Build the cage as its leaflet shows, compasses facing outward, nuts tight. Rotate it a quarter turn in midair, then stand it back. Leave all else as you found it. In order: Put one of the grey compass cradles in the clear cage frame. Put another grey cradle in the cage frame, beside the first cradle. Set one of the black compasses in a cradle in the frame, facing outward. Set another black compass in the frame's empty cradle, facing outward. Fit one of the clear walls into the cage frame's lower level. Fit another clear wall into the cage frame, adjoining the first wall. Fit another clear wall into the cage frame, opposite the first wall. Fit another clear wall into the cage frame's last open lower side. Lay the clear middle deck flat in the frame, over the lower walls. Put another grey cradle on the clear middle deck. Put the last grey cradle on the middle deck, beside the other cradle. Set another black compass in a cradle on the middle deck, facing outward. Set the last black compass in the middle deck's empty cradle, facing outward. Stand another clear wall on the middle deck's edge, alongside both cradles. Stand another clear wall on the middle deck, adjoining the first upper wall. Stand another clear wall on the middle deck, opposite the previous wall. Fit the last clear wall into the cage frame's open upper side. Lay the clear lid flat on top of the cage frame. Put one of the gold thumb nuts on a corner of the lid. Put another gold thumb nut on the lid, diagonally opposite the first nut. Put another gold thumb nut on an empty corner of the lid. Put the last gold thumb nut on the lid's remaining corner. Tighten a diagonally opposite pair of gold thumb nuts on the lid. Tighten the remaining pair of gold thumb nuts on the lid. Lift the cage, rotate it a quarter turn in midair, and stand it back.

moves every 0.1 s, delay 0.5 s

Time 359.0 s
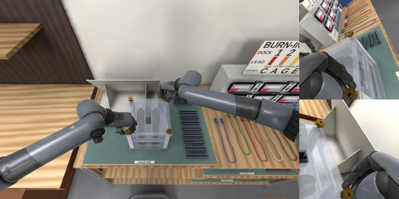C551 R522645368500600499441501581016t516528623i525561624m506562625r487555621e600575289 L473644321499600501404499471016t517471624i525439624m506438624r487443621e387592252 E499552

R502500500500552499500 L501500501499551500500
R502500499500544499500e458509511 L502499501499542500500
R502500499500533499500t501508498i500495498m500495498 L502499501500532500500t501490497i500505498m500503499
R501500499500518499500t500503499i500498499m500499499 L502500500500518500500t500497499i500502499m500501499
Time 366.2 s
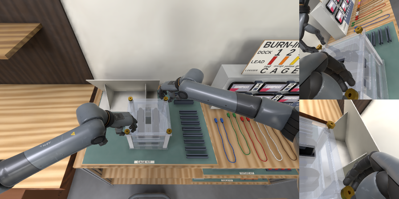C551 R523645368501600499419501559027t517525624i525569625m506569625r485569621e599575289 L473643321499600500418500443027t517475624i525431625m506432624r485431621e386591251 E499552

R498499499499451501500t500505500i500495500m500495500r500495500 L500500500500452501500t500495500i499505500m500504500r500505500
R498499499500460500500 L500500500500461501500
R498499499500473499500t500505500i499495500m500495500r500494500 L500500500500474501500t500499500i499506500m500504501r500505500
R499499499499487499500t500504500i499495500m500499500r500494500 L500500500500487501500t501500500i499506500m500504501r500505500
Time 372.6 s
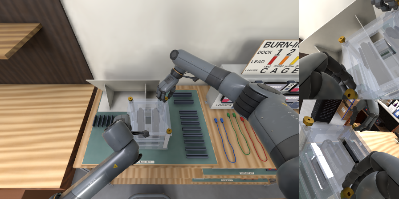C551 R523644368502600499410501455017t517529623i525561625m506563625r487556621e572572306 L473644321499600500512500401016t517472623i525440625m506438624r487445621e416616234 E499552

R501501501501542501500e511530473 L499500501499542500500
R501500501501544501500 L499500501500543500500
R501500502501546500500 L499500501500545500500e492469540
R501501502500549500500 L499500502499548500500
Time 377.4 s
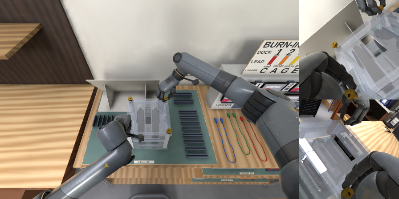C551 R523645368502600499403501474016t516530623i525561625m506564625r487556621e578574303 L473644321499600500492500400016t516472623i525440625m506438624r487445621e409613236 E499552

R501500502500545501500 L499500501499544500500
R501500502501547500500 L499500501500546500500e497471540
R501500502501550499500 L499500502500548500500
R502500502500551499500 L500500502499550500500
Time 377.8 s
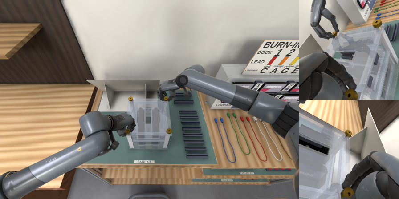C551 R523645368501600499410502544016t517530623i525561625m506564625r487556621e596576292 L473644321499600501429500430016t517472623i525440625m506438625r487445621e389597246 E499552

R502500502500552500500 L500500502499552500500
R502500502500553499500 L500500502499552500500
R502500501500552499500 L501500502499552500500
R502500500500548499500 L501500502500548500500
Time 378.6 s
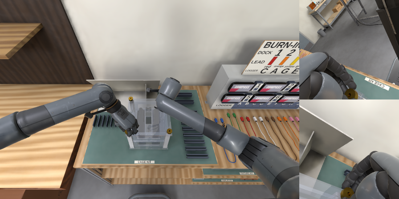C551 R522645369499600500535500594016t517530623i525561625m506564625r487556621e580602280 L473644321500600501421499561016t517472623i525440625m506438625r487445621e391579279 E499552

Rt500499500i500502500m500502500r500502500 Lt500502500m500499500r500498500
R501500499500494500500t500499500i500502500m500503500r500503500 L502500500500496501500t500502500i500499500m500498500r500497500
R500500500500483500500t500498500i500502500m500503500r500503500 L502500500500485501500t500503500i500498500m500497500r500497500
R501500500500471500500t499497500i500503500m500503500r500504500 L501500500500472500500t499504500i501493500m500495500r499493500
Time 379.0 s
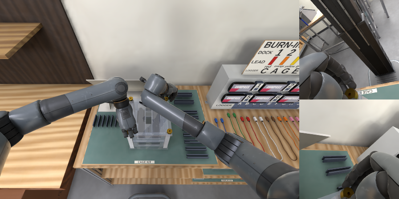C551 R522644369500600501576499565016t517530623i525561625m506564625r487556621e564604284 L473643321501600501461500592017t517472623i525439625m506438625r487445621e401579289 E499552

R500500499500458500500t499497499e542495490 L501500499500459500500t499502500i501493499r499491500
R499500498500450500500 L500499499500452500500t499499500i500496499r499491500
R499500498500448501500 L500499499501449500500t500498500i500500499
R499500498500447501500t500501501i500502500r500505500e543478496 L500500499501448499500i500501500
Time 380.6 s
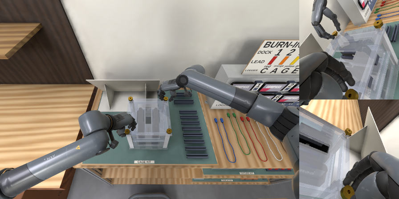C551 R523645368502600499404502529027t517525624i525568625m506568625r485569621e595579291 L473644321500600499442500419027t517475624i526431624m506432625r485431621e387594247 E499552

R498498499500479500500t500505500i499493500m500494500r501494500 L500500500501480501500t500500499i500504500m500506500r500505500
Rt500502499i500497499m500499499r501493500 L500499500500493501500t501500499i500504500m500506499r500505500
Rt500508498i500496498m500499499 L501499500500498501500i500504500m500506499r500505500
Rt500513496i500494497m500498498 L501500500i500505500m500501499r500505500
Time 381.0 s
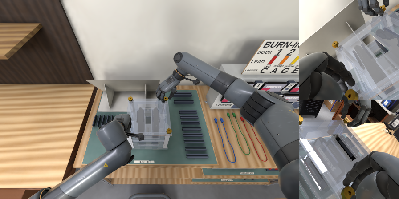C551 R523645368500600499411500455024t517526624i525566625m506567625r486567621e578576303 L473644322500600500512500401026t517474624i525432624m506433625r486432621e407612237 E499552

Rt500511497i500495498m500498499 Li500505500r500505500
L500500499500501500500i500505500r500505500
R498499500500509500500m500497499 L500500498500510500500t500496499i500501499m500503499r500503500
R498499500500522500500t501512497i500494499 L500501498499522500500t500492499i500503498m500504499
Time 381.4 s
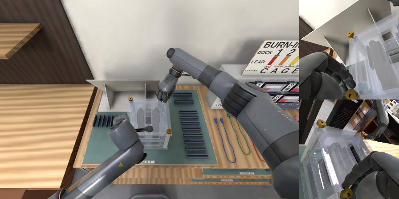C551 R523644368500600499425500434018t517528624i525561625m506564625r486559621e565573308 L473644322500600500536500407020t517475623i525437625m506439625r486439621e418617237 E499552

R498499500501535500500t501513496i499493498 L500501498499534500500t501490498i500505498m500505499e460481501
R499499501501545500500t501511497i500494498 L500500499500544500500t500489498i500506498
R499499501500551500500t500510497i500495498e551507472 L500500499500550500500t500489498i499507498m500506498
R499500502500552501500t501510497i500494498 L499500499500552499500
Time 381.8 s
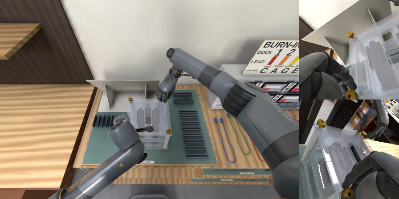C551 R523645368501600499424500435016t517530624i525561624m506564624r487557621e565573307 L473644322499600500534501406019t517475623i525441625m506439625r487445621e418617237 E499552

R500500502500549501500t501512497 L499501500500549499500t501489497
R500500501500546501500i499493498m500496499e521516473 L498501500499546499500
R500500502501545501500 L498500501499545500500
R500500502501546501500 L498500501500545500500
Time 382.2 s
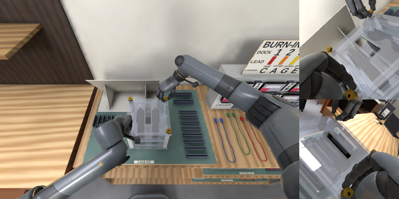C551 R523645368502600499401502487016t517530623i525561625m506564624r487557621e581577301 L473644322499600500480500402016t517473623i525441624m506439625r487446621e403610239 E499552

R500500502500548500500 L498501502500546500500
R501500502500550500500 L498500502499548500500e506481540
R501500502501552500500 L498500502499551500500
R501500503500552499500 L499500503499552500500
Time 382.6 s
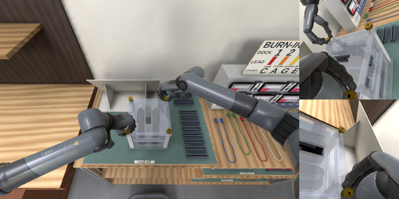C551 R522645368501600498417501556016t517530623i525561625m506565625r487557621e596581289 L473644321499600500420500440016t518472623i525441624m506439625r487446621e385591250 E499552

R502500502500552499500 L499500503499552500500t498489498
R502500502500552499500 L500500503499552500500
R502500501500548499500 L501500503500548500500
R502500500500538499500 L501500503500538500500
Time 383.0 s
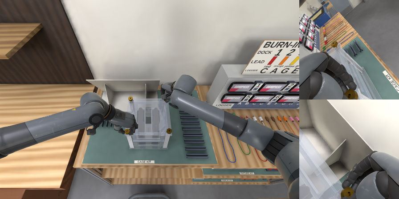C551 R522645368499600499475500597016t517531623i525561625m506565625r487557621e593593281 L473643321499600501400499507016t518473623i525441625m506439625r487446621e383577268 E499552

R502500500500527499500t501508498i500496499m500497499 L502500503500527501500t499493499i500504499m500503499
R502500500500514499500t500501500i500499500m500499500 L503500502500515501500t500499500i500501500m500501500
Rt500499500i500501500m500501500r500501500 Lt500501500i500499500m500500499r500499500
Rt500499500i500502500m500502500r500502500 Lt500502500m500499500r500498500
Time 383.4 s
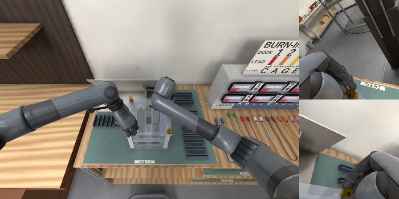C551 R522644369499600500551500586016t517530624i525561625m506564625r487557621e575603281 L473643321501600501433500574016t518472624i525440625m506439625r487446621e394578283 E499552

R502500499499494500500t500499500i500502500m500503500r500503500 L502500501500495500500t499502500i500499500m500498500r500497500
R501500500499483500500t500498500i500503500m500503500r500503500e519498497 L502500501500484500500t499503500i500499500m500497500r500497500
R500500500500471501500t500497500i501505500m500503500r499507500 L501500500500472501500t499504499i501494499m500493499r499492500
R500500499500459501500t499497499m500501500r499509500 L500500499500460500500t500501500i501493499m500495500r499488500
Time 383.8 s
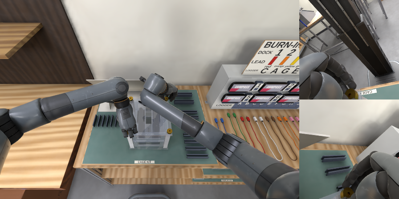C551 R522644369501600501576499564018t517529624i525562625m506565625r487557621e563604284 L473643321501600500461500592018t518473624i525439625m506438626r487446621e401578290 E499552

R499500498500451500500e548490490 L499500499501452500500t500499500i501495499m500497500e470496467
R499499498500448500500t499500499 L500499499501449500500i500499500
R499499499500447501500t500501500 L501499500500449499500
R499500499500447501500 L500501500500449499500
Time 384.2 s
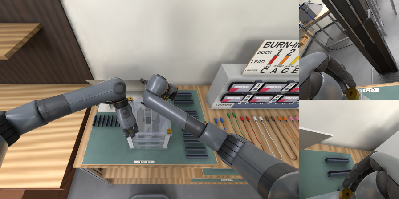C551 R522644369501600500565499576024t517526624i525565625m506568625r486560621e565604283 L473644321500600500447500585024t517476624i525436625m506435625r486442621e399578289 E499552

R499500500500448501500e531466509 L500500500501449500500
R500499500500450502500 L502499500501452499500
R502498499500452502500 L503499500501454499500e503531461
R502499500500454501500 L502500500501455499500
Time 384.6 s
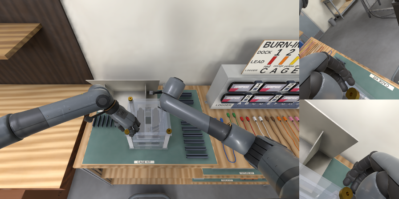C551 R522645369501600499499501600028t516524623i525568625m506569625r485569621e583600280 L473644322499600501404499529028t517476624i526431624m506431625r485431621e388577277 E499552

R501499500500455501500 L501500500501455500500
R500498500499453501500 L500500501501453501500
R499498500499449501500 L500500501501450501500
R498498500500447501500 L499500501501448501500
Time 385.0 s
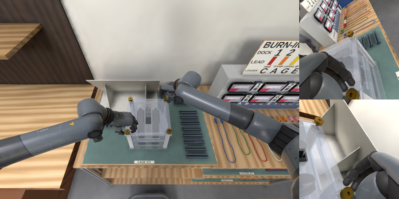C551 R522646368501600499430501572027t517525623i525568625m506569625r485569621e596587283 L473644322499600500410499457028t517476624i526431624m506431625r485431621e381579261 E499552

R498499500500448501500t500501500i500497500m500498500r500498500 L499500501501449501500t500497500i500501500m500502500r500502500e552538489
R498499500499455501500t500505501i499494500m500494500r501494500 L500500500501456501500t500494500i500504500m500506500r500505500
R498499500499466500500t500505500i499494499 L500500500500467501500r500505500
R498499499500479500500t500505500i499494500m500494500r501494500 L500500500500480501500t500500499i500504500m500506500r500505500
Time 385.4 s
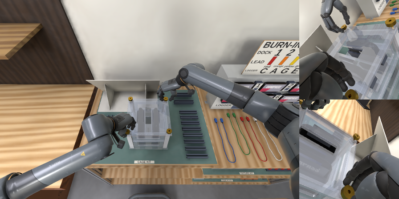C551 R523645368502600499401502510027t517525623i525568625m506569625r485569621e593578294 L473644322500600500458500409028t517476624i526431624m506431625r485431621e390597246 E499552

Rt500501500i500498500m500499500r501494500 L500500500500492501500t500500499i500504500m500506499r500505500
Rt500507498i500498499m500499499r500495500 Li500504500m500506499r500505500
Rt501513496i500496498m500498498 Li500504500m500501499r500505500
R500499500t501515496i500494498m500496498 L501500499500501500500t501499500i500505500r500506500
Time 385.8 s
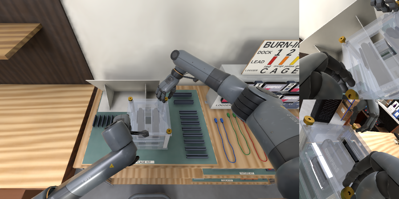C551 R523645368500600499417500444021t517527624i525564625m506565625r486565621e572574305 L473644321500600500525500403023t517474624i525434624m506435625r486434621e410614239 E499552

R499499500500509500500 L501500499500511500500i500505500r500506500
R499499500500522500500t500511497r500499500 L501500499500524500500t501495499i500501499m500502499r500502500e471487501
R499499500501535500500t500510498i500495499 L500501498500539500500t501490498i500503498m500504499
R499499500501545500500t501509498i500496499 L500501498500551500500t500489498i500503498
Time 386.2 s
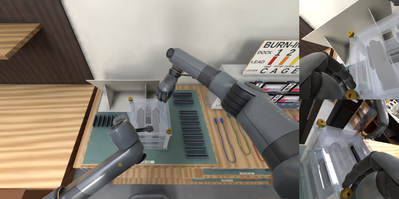C551 R523645368500600499425500434017t517529624i525562625m506563625r486558621e564572308 L472644322499600500536500407019t516475623i525438625m506440625r486440621e416616239 E499552

R499499500500550500500i500495499e551508472 L500500499500556500500t500489498i500505499m500505499
R500500501500551501500t501511497i500494498 L500500499499557499500i500506498m500506498
R500500501500548501500t501512496m500495498 L500500500499555499500t500489497
R500500501500546501500t501513496i500494498e520516474 L500500500499552499500
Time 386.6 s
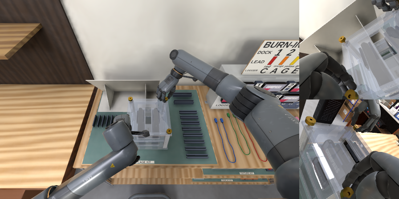C551 R523645368501600499412501453016t517530623i525562624m506564625r487557621e570574306 L473644322499600500512500401018t517474623i525440625m506439624r487446621e410614240 E499552

R500500501501545501500 L499500500499550500500
R500499501501545501500 L499500501500549500500
R500500502500545501500 L499500502499551500500
R500500502500548500500 L499500502499554500500e518496539
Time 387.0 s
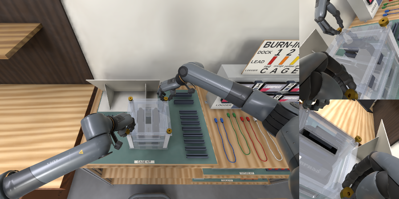C551 R523645368501600499403502525016t517530624i525562625m506564625r487557621e592578294 L473644321499600500434500425016t517472623i525440624m506439625r487445621e388596247 E499552

R501500502500550499500 L499500502499556499500
R501500502500552499500 L499499502499558500500
R501500502500552499500 L500499502499556500500
R502500502500552499500 L501500502499546501500
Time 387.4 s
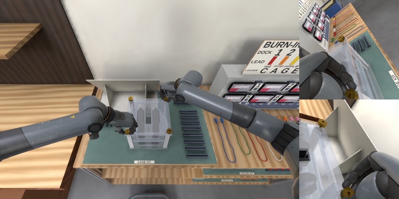C551 R522645368500600499440501580016t516530623i525562624m506564625r487557621e597586284 L473644321499600501400499491016t517472623i525440624m506439624r487445621e381576266 E499552

R502499501500549499500 L501499502500533501500t499493499i500504499m500504499
R502499500500540499500 L501499502500517501500t500498500i500501500m500501500
R502499500499529499500t502509498i500496499m500497499 Lt500501500i500499500m500499500r500499500
R502499500499515499500t500502500i500499500m500499500 Lt500502500i500499500m500499500r500498500
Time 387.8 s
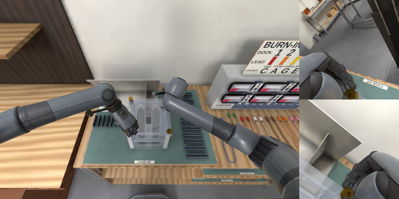C551 R522645368499600500510500599016t516530623i525562624m506564625r487557621e586599280 L473644321500600501426499567016t517472623i525440624m506439625r487445621e391576282 E499552

R501499500500505499500t500499500i500501500m500501500r500501500 L502500501500496500500t500502499i500499499m500498499r500497500
Rt500499500i500502500m500502500r500502500 L502500500500484500500t500503500i500498500m500498500r500497500
R501500499500496500500t500499500i500502500m500503500r500503500 L502500500500470501500i500498500m500497500r500497500e481497484
R500500499499485500500t500499499i500503500m500503500r500503500 L500500500500456501500t500501500i500498500
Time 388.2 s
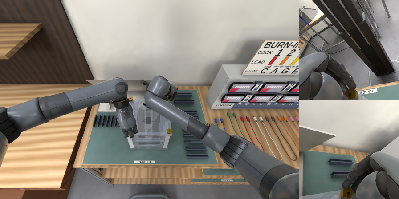C551 R522645369499600501569500573016t516530623i525561624m506564625r487557621e568605282 L473644321501600500458500591017t518472623i525439625m506438625r487445621e400576290 E499552

R500500499499473500500t500498499i500504500m500503500r500504500e529497495 L500500499500446500500t500499500i500499500
R500500499500460500500t500498499 L500500499501443499500t500499500i500498500m500497500r500497500
R501500498500453500500t500498500 L501500499501443499500i500498500r499492500
R500500498500452500500e543486492 L502499498501446499500i500498500r499491500e482511455
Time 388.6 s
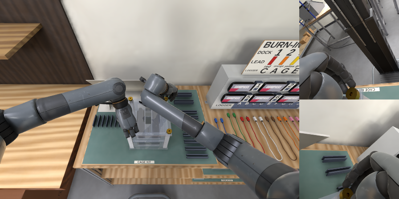C551 R522644369500600501574499567021t516527624i525563625m506565625r486558621e563605284 L473644321500600500444500583023t518475623i525436625m506436625r486442621e399577289 E499552

R500500499500453501500t500500501i500501500r500504500 L503499499500449499500t499500500
R500500500500455501500t500501500r499507500 L502500500500450499500i500499500r500498500e501533456
R500500500500455501500i500501500 L501500501501450500500
R500500499500454501500t501501500r500503500 L500500501501449500500
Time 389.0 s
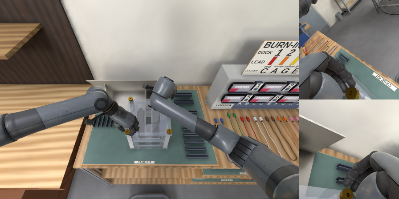C551 R522645369501600500537500593027t516524623i525567625m506568625r486562621e574604281 L473644322499600501402499518025t518475623i525434625m506432625r486438621e387574276 E499552

R501499499500454501500 L500499501501447500500
R502499500499454501500 L501499501501447501500
R501500501499455501500 L501500501501448501500
R500500501499455501500 L500501501501451501500t500497500i500503500m500504499r500504500
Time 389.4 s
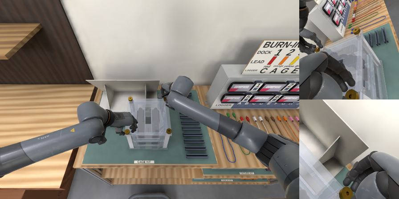C551 R522645368501600500469501595027t516524624i525568625m506568625r486567621e590596280 L473644321500600499417499445027t517475623i525432625m506431625r485431621e382582258 E499552

R499499500499452501500 L499501501500457501500t501500500i500505500m500506499r501506500
R498498500500449501500 L499500500500467501500m500505500r501506500
R498498500500448501500 L500500499500482501500t500501500i500505500m500504500r501506500
R497499499499450500500t500504500i500497500m500496500r500496500 Li500505500m500504500r501506500
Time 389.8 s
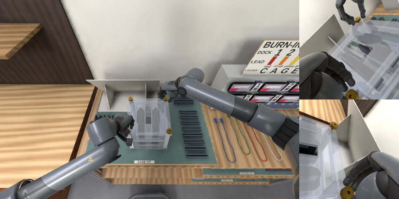C551 R523645368501600499416502554027t517525624i525568625m506569625r485569621e597583287 L473644322500600500479500402027t516475623i525432625m506431625r485431621e395603243 E499552

R497499499499459500500t500505500i500495500m500494500r501494500 Li500505500m500500499r501506500
R498499498499469500500t500505500i500495500m500494500r501494500 L499500499i500505500m500499500r501506500
R499499498500483499500t500505500i500495500m500494500r501494500 Li500505500m500499500r501506499
Rt500499500i500501500m500497500r501494500 Lt500496500i500502499m500501500r500501499
